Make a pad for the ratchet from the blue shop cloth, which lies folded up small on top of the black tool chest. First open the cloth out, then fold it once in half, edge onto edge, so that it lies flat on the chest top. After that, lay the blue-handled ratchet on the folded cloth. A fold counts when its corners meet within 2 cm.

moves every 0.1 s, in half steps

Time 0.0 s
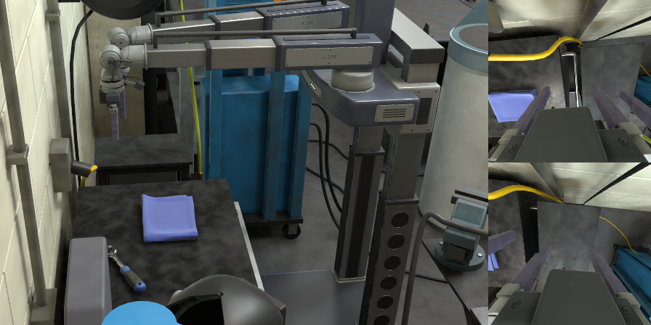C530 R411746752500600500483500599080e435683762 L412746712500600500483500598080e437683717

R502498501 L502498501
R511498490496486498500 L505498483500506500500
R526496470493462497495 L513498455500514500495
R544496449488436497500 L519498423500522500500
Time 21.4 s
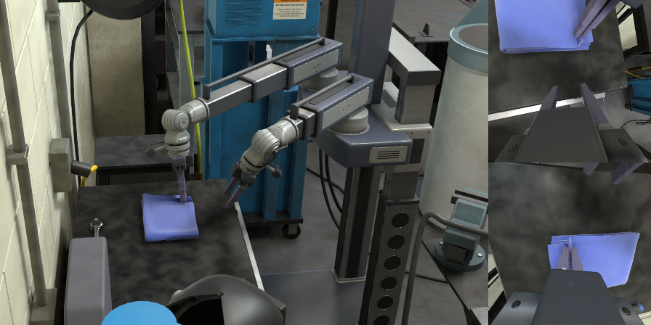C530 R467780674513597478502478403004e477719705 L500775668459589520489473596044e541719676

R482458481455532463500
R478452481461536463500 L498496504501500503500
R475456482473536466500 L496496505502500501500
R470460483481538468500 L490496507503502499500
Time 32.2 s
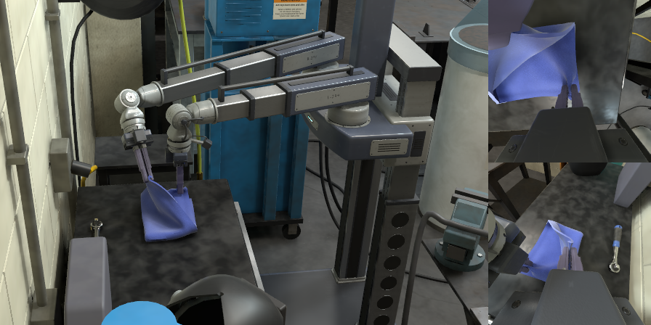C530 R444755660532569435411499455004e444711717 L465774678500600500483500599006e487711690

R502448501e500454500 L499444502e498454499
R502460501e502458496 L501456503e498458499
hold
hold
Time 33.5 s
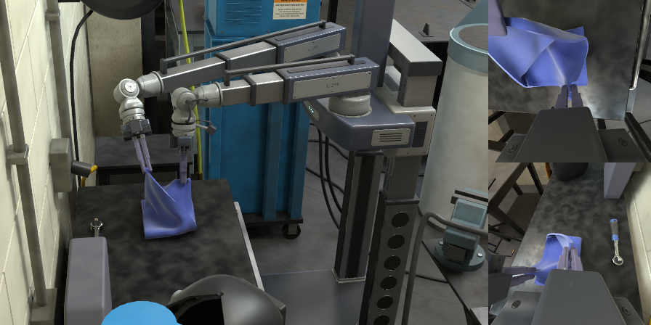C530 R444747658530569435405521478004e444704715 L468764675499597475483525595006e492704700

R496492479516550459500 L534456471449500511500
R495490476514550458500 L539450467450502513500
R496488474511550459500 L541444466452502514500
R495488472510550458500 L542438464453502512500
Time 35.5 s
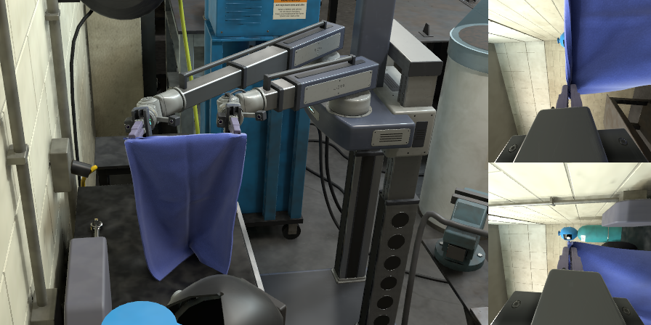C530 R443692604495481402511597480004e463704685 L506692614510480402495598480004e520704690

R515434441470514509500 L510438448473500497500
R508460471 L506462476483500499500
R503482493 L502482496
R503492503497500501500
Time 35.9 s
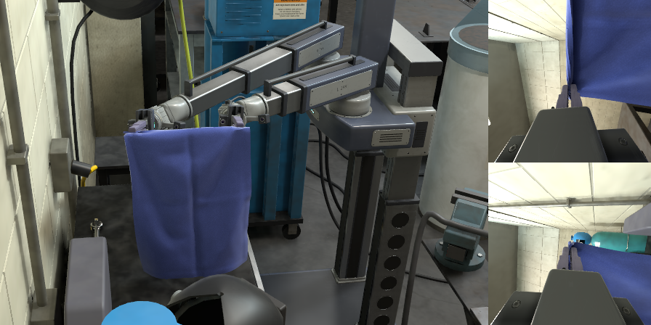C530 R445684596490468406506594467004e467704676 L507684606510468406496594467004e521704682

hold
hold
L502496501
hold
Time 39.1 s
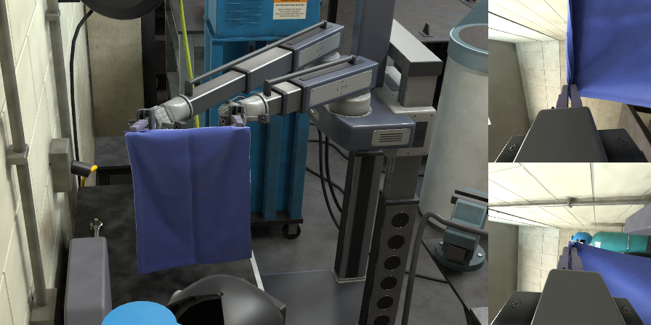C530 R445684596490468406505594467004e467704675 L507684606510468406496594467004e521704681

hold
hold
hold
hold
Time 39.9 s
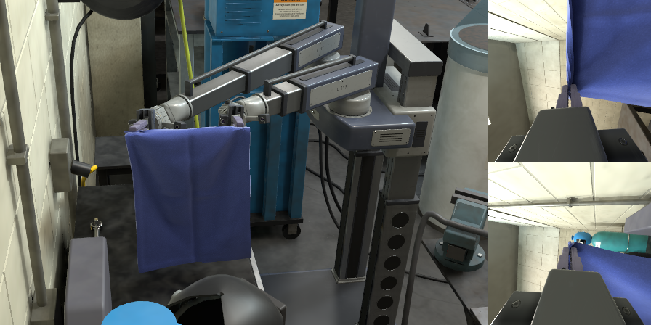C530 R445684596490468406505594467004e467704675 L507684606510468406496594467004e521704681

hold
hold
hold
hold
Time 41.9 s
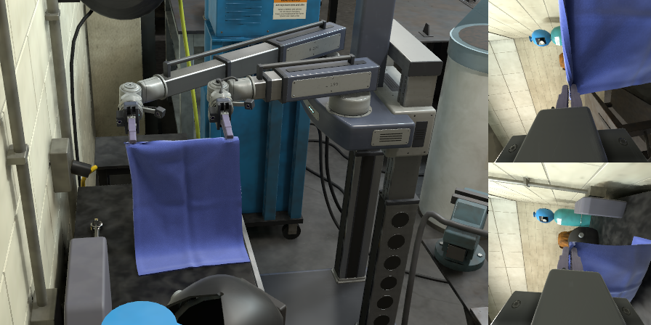C530 R439713633517514402498599514004e447704711 L501712644517514402498599514004e514704714

R487582590538500508500 L485582589539500506500
R487584590541500507500 L487586590541500507500
R485588589542500508500 L487588588542498508500
R486592588547500508500 L486592588547498508500
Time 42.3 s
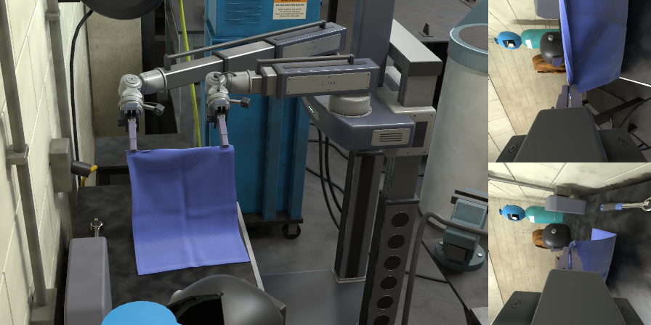C530 R436729652515541410493591540004e446704724 L498729663515541410493591540004e513704725

R486594588549500508500 L486594588549500508500
R485592589552500510500 L486594588552500510500
R487590590557500510500 L487590588557500510500
R486584588559500511500 L486584588557500510500
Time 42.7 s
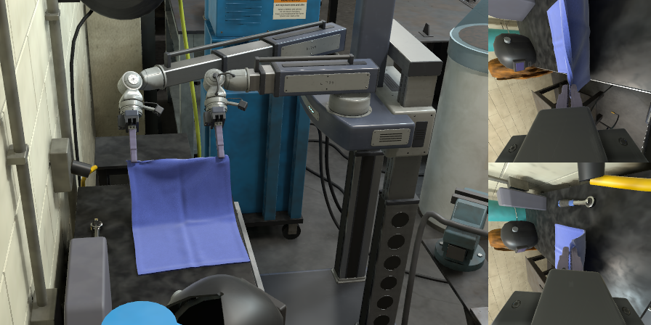C530 R433748670512570430488571569004e446704729 L495748681512571430488571570004e512704729

R486574581555500509500 L486574581555500509500
R489554565547500508500 L489556565547500508500
R492536547536500507500 L492536549536500507500
R498518525520500504500 L497518527520500504500
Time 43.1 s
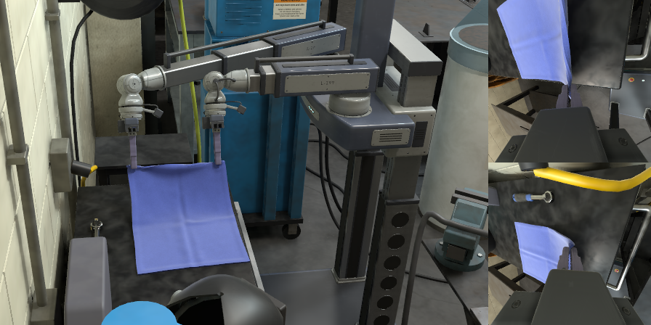C530 R430760684507590456485544588004e446704726 L492760694507590456485544588004e512704727

R500506509508500501500
L501500503
hold
L501498503502500501500
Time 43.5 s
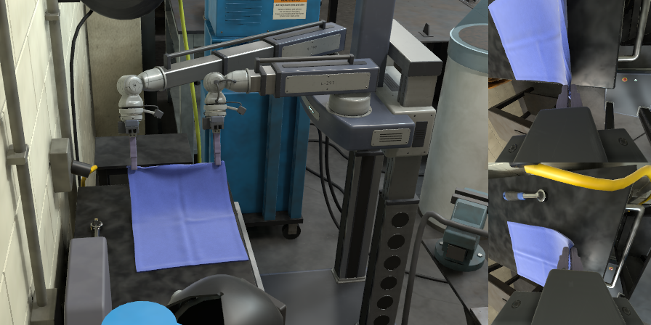C530 R430761685507591460484541590004e446704725 L492761696507591459485541590004e512704726

hold
L502498501
hold
hold
R499502502 L502502501
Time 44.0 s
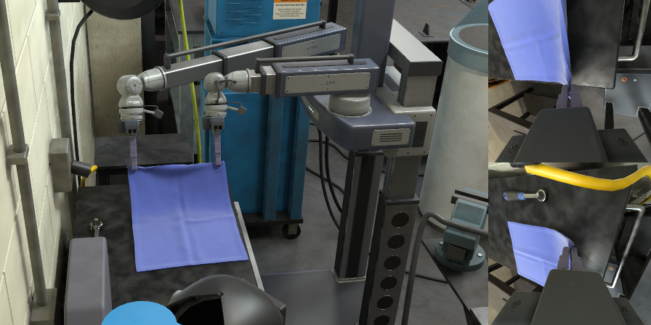C530 R430761685507591460484541590004e446704725 L492761695506591460485541590004e513704726

R501516503e500518500 L501516503e498518499
R501534503e501534498 L501534503e498534499
R500548500e500544496 L499548502e497544497
R500556500e500548491 L500556500e499548493
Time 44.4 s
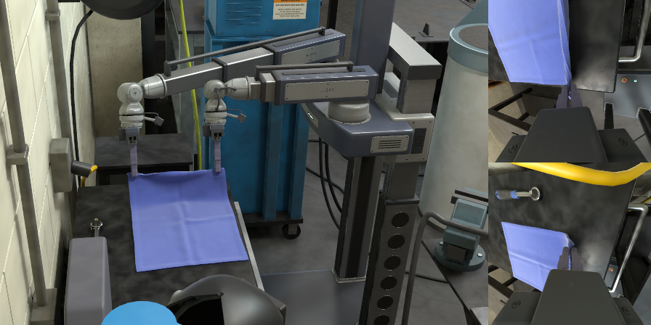C530 R430768685507591460484541590004e446710725 L492768696506591460485540590004e513710726

R500558500e500546491 L502558501e499546493
R501556503e500546496 L502556501e500546496
R501552503e500546500 L501550503e498546499
R501540503e499546506 L501540503e498546505
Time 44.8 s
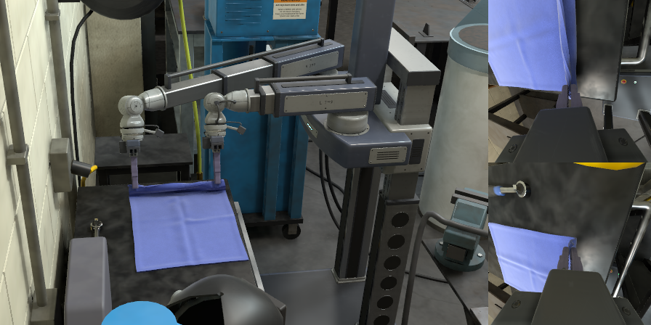C530 R430779685507592461484540590004e446720725 L492779696506592461485540590004e513720725

R499524502e498528505 L501524503e498528505
hold
hold
hold
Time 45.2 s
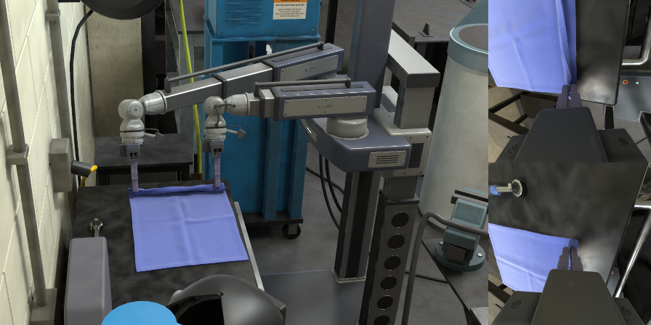C530 R430781685507591460484541590004e446723725 L492781696506591460485541590004e513723726

hold
R497500523504500502500 L497500523504500500500
R491504544508500501500 L496502544506498501500
R489504559508500501500 L495504557508498501500
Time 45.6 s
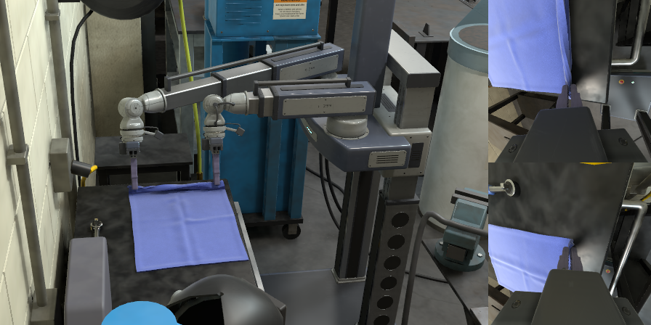C530 R429781690507592462484538591004e445723728 L491781701507592462484539591004e512723729

R489504554508500501500 L494506554508500501500
R494502534 L495504535
R496502514 L500502515503500499500
R499500502
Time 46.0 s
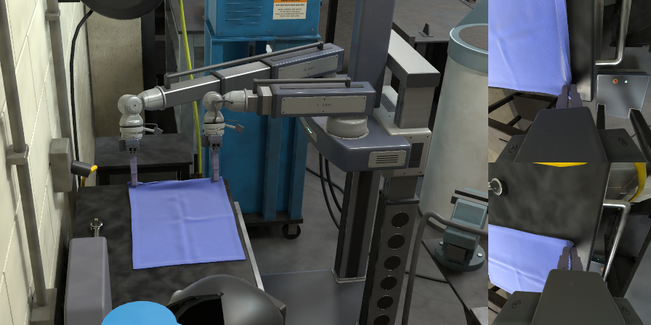C530 R428782696506593465484536592004e444723733 L491782707506593465484536592004e512723733

hold
L502498501
R500498500500500500540 L502498501500500500540
hold
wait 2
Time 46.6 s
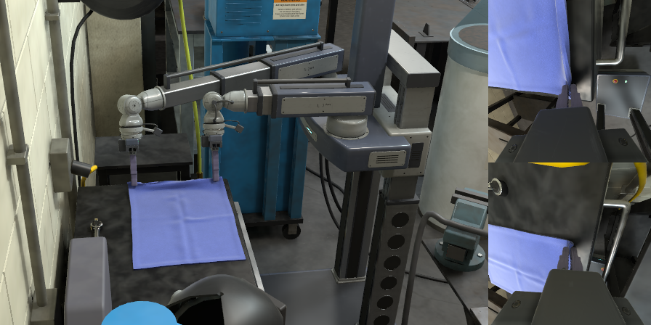C530 R428782696506593465484536592008e444723732 L491782707506593465484536592004e512723732

hold
hold
hold
hold
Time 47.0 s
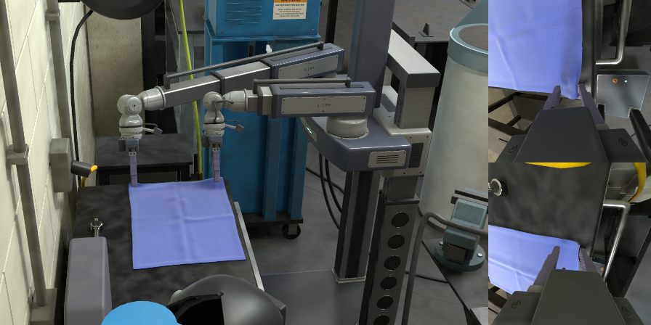C530 R427782696506594465484535592044e444723732 L491782707506593465484536592041e512723732

hold
hold
R501494503496500498500 L499494502495500502500
R500480509481500489500 L498480510477502507500
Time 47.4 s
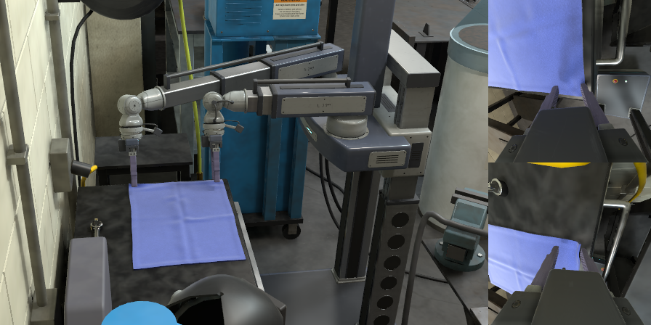C530 R428782696507593464484536592044e444723733 L491782707506593464484537592044e512723733

R498464514466498483500 L498466514464504513500
R499462517468496488500 L500462509466502513500
R508474512478494501500 L506468487473494512500
R525488507486486522500 L513478451484482512500
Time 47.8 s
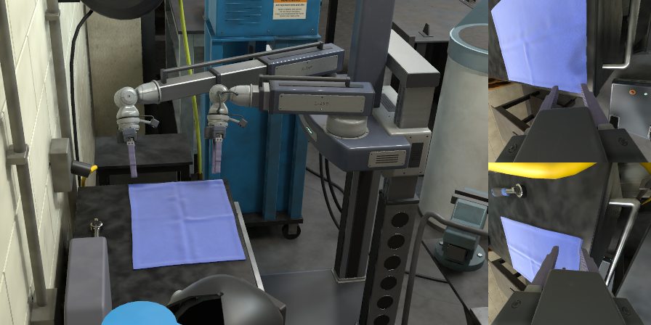C530 R428776699514584447485554583044e441723744 L491775708499583444480554581044e517723743

R541494505490478543500 L519488417490470518500
R558496508494470559500 L526492387496460524500
R567492512498464565500 L532492368495454531497
R573488513502460569500 L535492356496452538500
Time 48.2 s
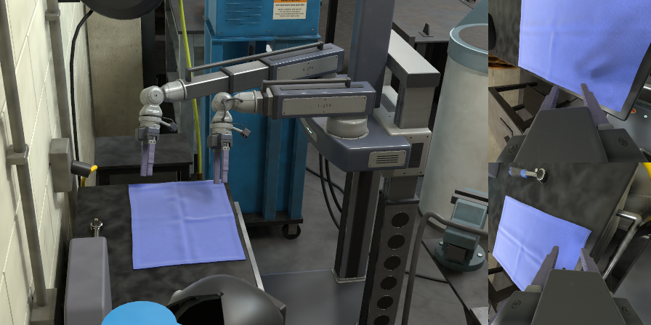C530 R438775700494582444450546573044e463723749 L495774686501580441451552570044e519723728

R576488511506458566500 L534494358496452544500
R578488512510460561500 L533494366498454545500
R573488513513464554497 L530494378499460543500
R571492512518468547497 L526498391503466543500
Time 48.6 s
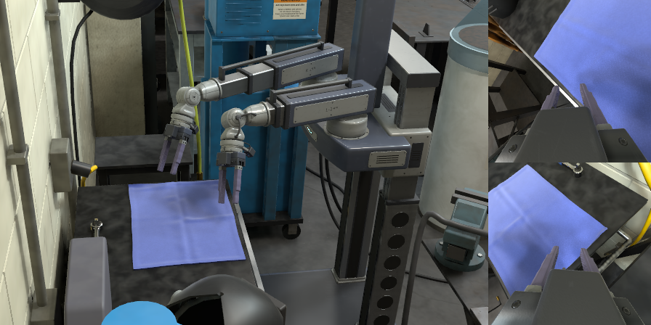C530 R454773702474579445418512556044e489723753 L502773658496580440419533549041e527723708

R567496512521472542497 L522502405508470541500
R567500512525474537500 L521510413516470542500
R569502513530474537500 L518514414524472545500
R571504512535476535500 L518516419532474547500
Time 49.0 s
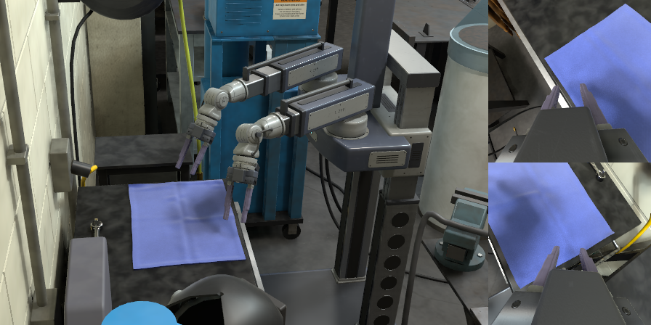C530 R468773705462579452410479537041e509723753 L506776639483583447405501531041e535723689

R571504512537476534500 L518514425538476547500
R571504512541478531500 L516510428545478546500
R573504513544478528500 L515502432550480546500
R573504513546480525500 L514494438552482545500
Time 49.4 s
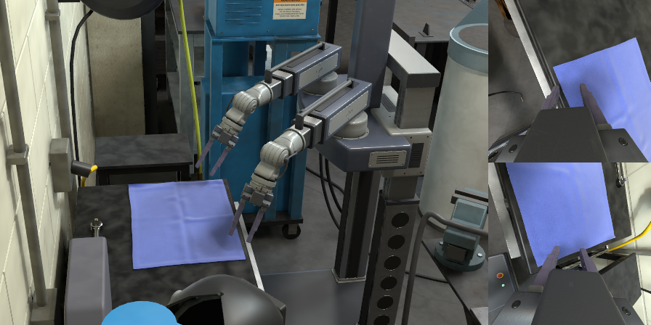C530 R483774707450581468414451512041e528723748 L510778624462587469408463509041e547723664

R566502514544484519500 L513482447552486540500
R553500513536488513500 L509478460545490533500
R536498507525492509500 L505478474532494523500
R519500506514496504500 L500486489517496512500
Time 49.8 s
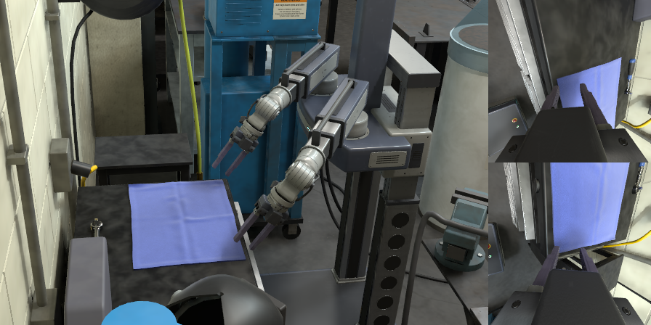C530 R494774709443581484420441490041e540723742 L512775614443582493419442487041e557723643

R505500504
hold
hold
hold
L499498502
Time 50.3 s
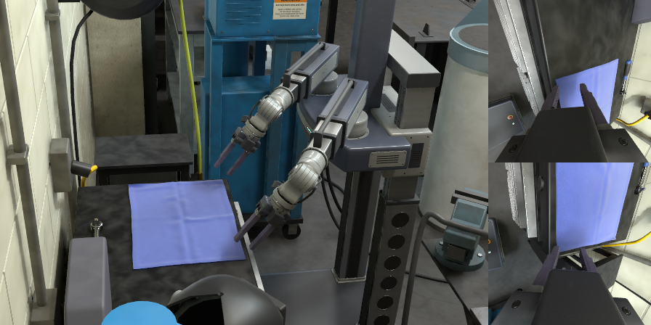C530 R495774709443581486420441488041e541723741 L512774614442581494420441485041e557723641

hold
L497498503
hold
hold
hold
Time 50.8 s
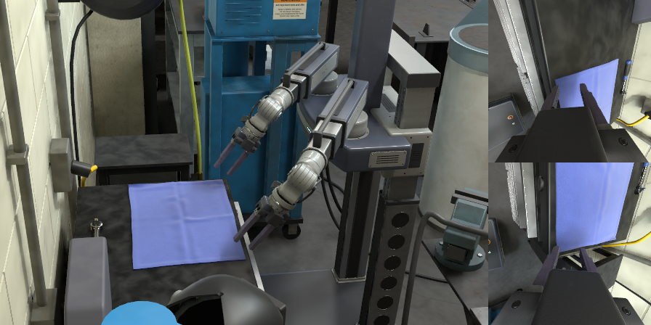C530 R495774709443581486420442488041e541723741 L512774614442581494420442485041e557723641

R499526508505498478500 L500524511503498477500
R498550514513496455500 L501548518507498455500
R496554514516496444500 L498552514506498441500
R499542508514498443500 L499542508506500441500
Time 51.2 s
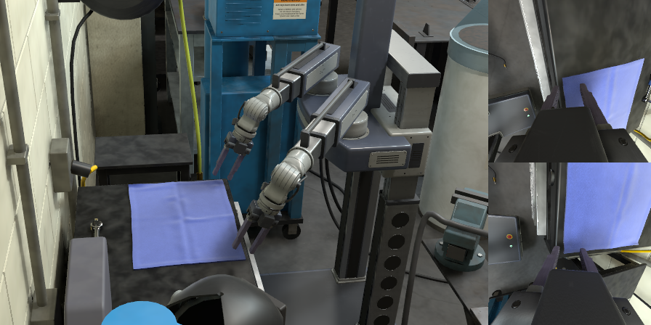C530 R495782711465593491408464483041e529723738 L512782616464593497408464483041e546723641

R500530504514500443500 L501528503506500441500
R499516502513500447493 L499516502504500445492
R497506501509500465500 L496504500503500464500
R493500501504500486486 L493498501502500486485
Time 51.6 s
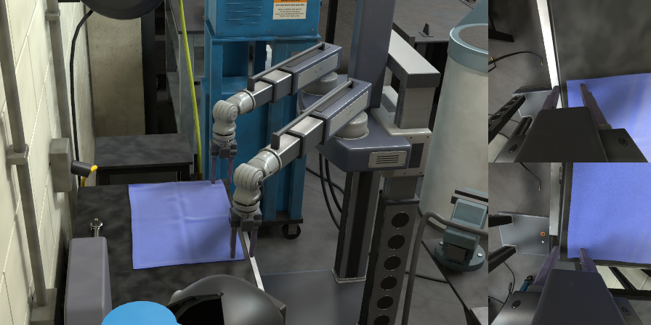C530 R495786711499600499402499481040e510723731 L512786616498600500402498482041e526723637

R493500501 L493498501
R491500500500502500483 L491500500500500500481
R491500500 L491500500
R491500500501500498492 L491500500501500498490
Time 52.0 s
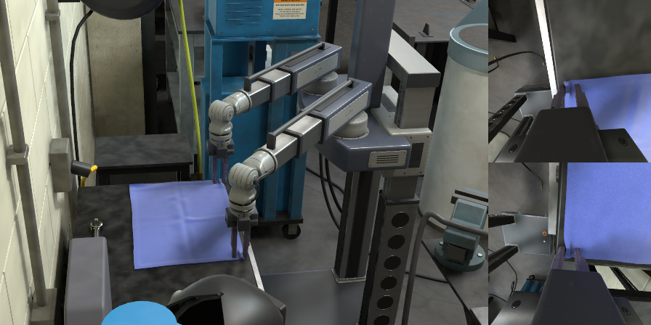C530 R493786711500600500402500482019e508723731 L510786616499600499402499482019e524723637

R487500499 L489500500
R489500500500500500494 L489500500500500500494
R490500498499500502494 L489500500500500500494
hold
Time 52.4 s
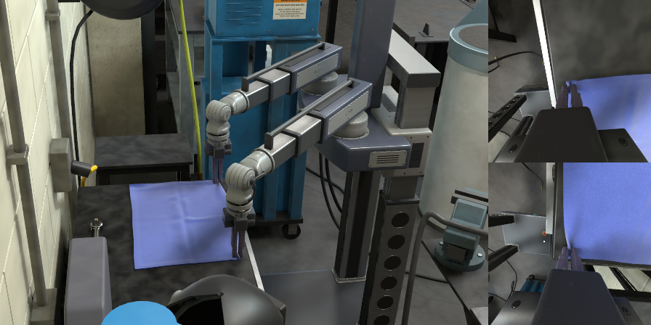C530 R492786710500600500402500481005e506723731 L509786616500600500402500482005e522723637

hold
hold
R497500501500500500490 L496500498501500503490
hold
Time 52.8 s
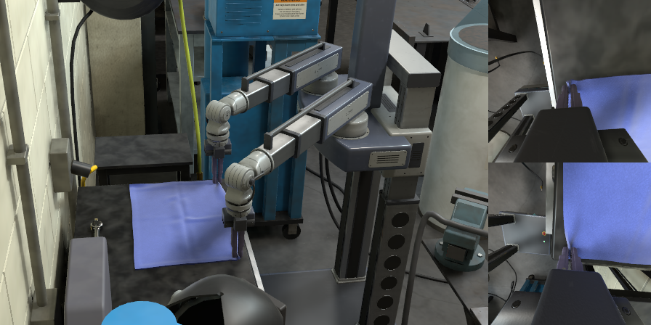C530 R491786710500600500402500481004e506723730 L509786616500600500402500481004e522723636

hold
hold
hold
R492498499496502518500 L492498499496502518500
R487494499495502537500 L487494499493502536500
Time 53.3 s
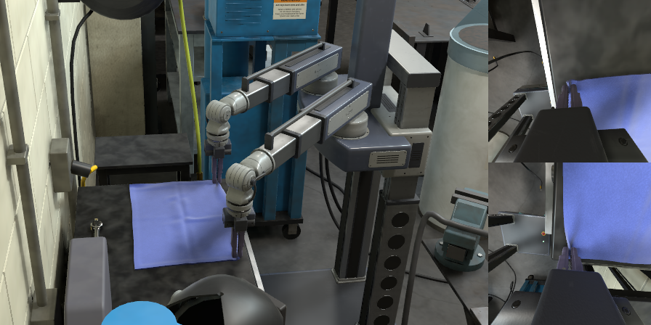C530 R491786710497600499402497482004e508723731 L508786616496600499402496482004e524723637

R483480499491502555500 L484480497490500552500
R481462498489502565500 L480462496488500562500
R481446498486500566500 L480446496486500566500
R478434499487500564500 L479432497487500564500
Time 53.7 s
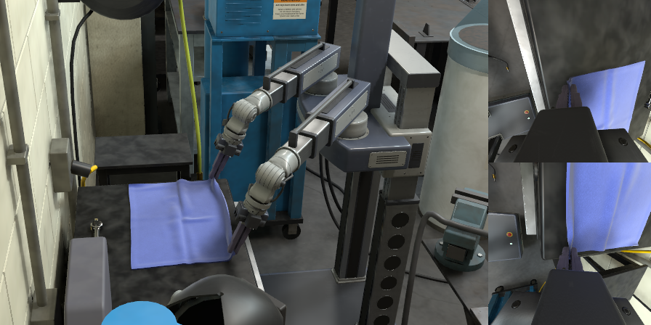C530 R487780709457590493411457484004e527723736 L504780614458590492411457484004e542723642

R469422497489500561500 L469422497488500562500
R455416493489500559500 L455416493489500559500
R429422488492500549500 L429422488492500549500
R404434484492500538500 L404434484492500538500
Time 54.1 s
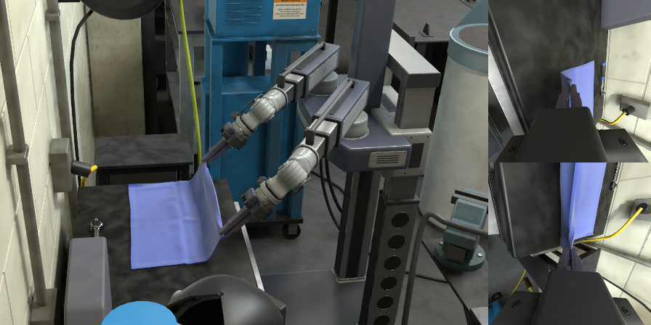C530 R479765708426566487435425488004e536723739 L496765613426566487435425488004e551723644

R390458482496500524500 L388456481494500524500
R387478483 L388478481
R397504485499500497500 L398504484502500496500
R410524487502500486500 L412522487504500486500
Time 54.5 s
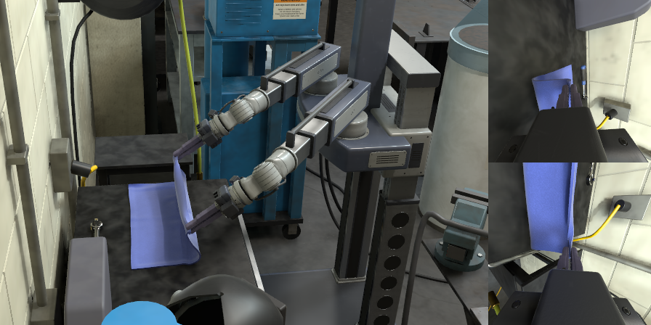C530 R457761704421559486442420490004e520723734 L474761609421560485441420490004e535723640

R432532490504500480500 L432532490504500480500
R454532495504500480500 L454530495503500479500
R478520499501500487500 L477518498
hold
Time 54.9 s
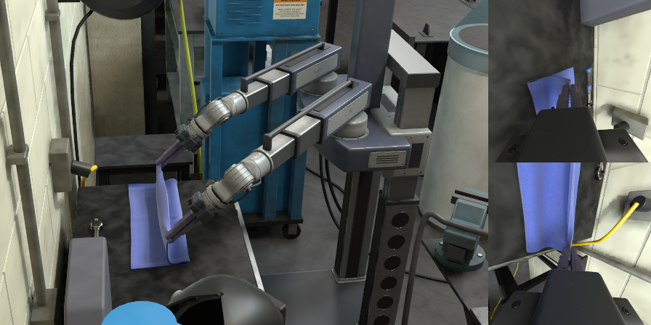C530 R446767702429569487432428488004e506723730 L463767607429569487432428488004e521723636

hold
R501498503500500500500 L501498503500500500500
hold
hold
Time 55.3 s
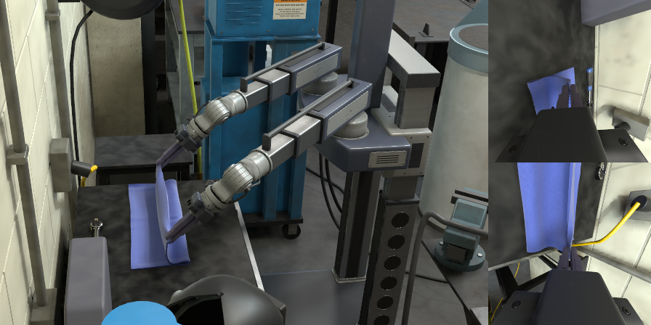C530 R446767702429569487432428488004e506723730 L463767607429569487432428488004e521723636

L501498503
hold
hold
L501498503
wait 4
R482502501501500498500 L479502497501500498500
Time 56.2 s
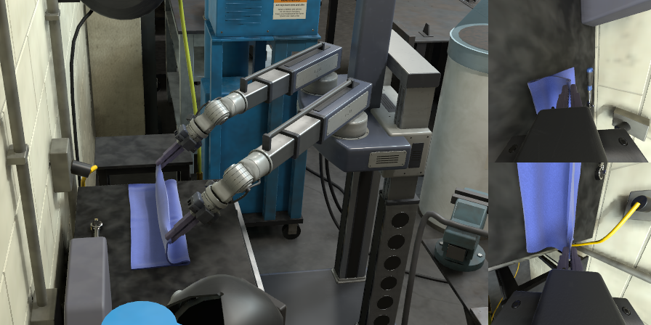C530 R446767702429569487432428488004e506723730 L463767607429569487432428488004e521723636

R462508496501500494500 L458508492501500494500
R444522493503500484500 L438522488503500484500
R438536492504500476500 L431534487504500476500
R442550492507500464500 L437548490507500464500
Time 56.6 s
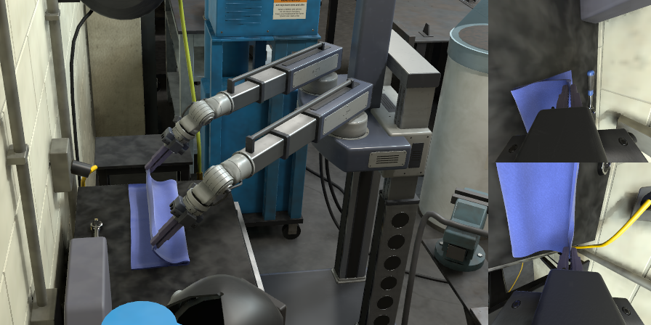C530 R436771700436576489425435487004e493723726 L452771604436576489425435487003e507723631

R452556494509500454500 L451554492508500453500
R469550497508500453500 L467550494508498453500
R480538500507500459500 L481536498507498459500
R493518501504500476500 L493518501504500476500
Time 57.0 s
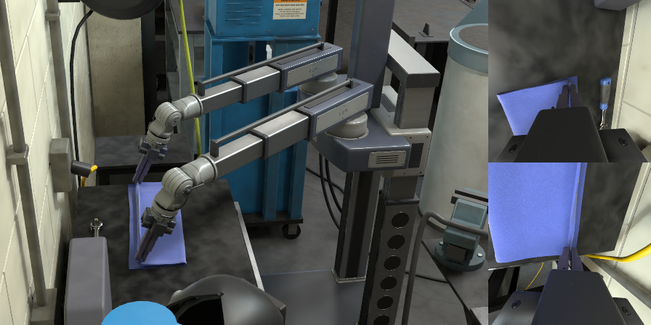C530 R429781699462592493409462484004e470723721 L444782603462592493409462483003e485723626

hold
R505498504
L503496503
hold
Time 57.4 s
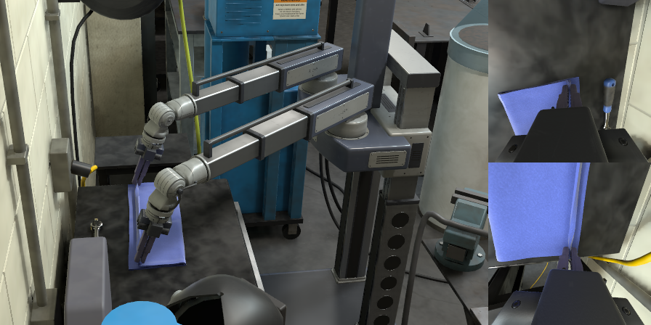C530 R428782699466594494408465483004e468723720 L444782603466594494408466483003e482723625

R499498502500500500510 L499498502500500500510
R496498500500500500507 L497498501500500500506
R493498501500500500520 L493496501500500500520
R488496501 L488496501499500502500
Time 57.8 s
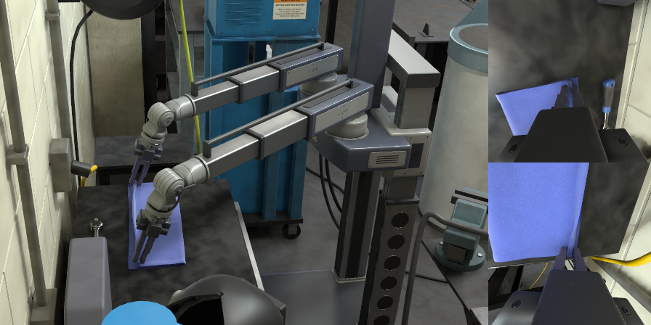C530 R427782698466594494408465483011e467723720 L443782603466594494408466483013e482723625

R488496501499500502517 L487494501498498504522
R489494500498498504500 L488492501498498505500
R491490500498498510519 L493490501499500508510
R491476500496500524500 L493476501496502524500
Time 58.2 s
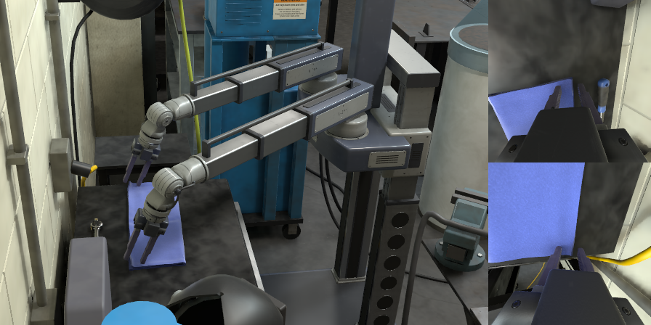C530 R425781698461592493410460483033e467723720 L440781602461592493410461483033e481723625

R491460500492500538500 L489458500492500538500
R493448501490500542500 L492448503492500542500
R493448501492500538500 L493448501492500538500
R496466500496500524500 L496464500496500524500
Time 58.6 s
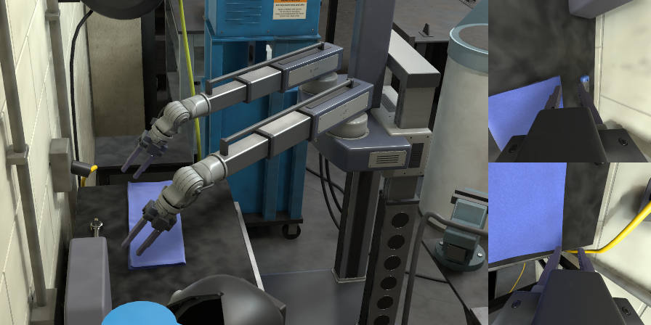C530 R423772698439578488423437486033e478723723 L439772602438578488423437486033e493723628

hold
R499496502
hold
hold
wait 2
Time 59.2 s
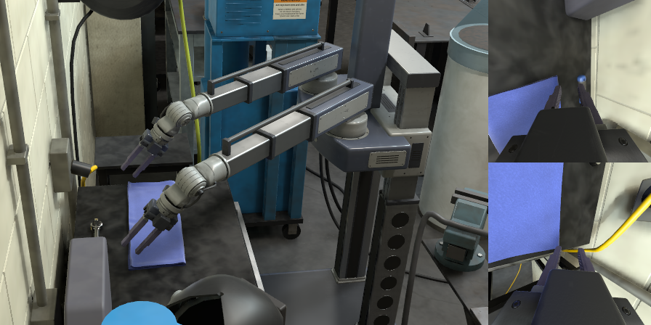C530 R423772698437577488425436486033e480723723 L438772602437577489425436486033e494723628

R503498503 L503496503
hold
hold
hold
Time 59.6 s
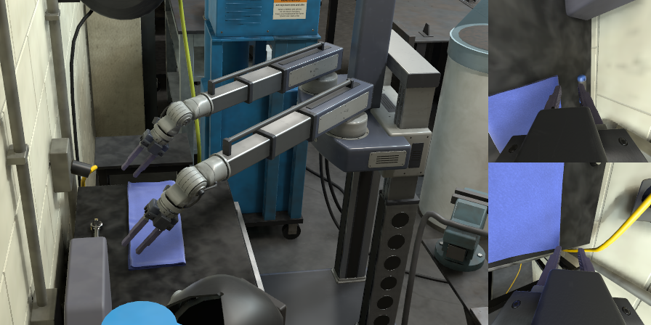C530 R423772698437577488425436486033e480723723 L439772602437577489425436486033e495723628

R504498506 L493496512484520497507
R506496511 L483496519469544495500
R508494517499500502500 L475496528455566493500
R512494518 L470496533446580494500
